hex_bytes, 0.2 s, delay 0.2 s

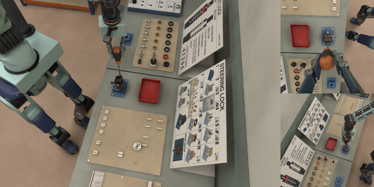R -100 719 600, 0 100 0, -99 0 -11, 31. Base. Camera 1768, 0 87 49, 100 0 0

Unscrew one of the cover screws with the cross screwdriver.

80F8067FF7FE7F8D85D7F800800800
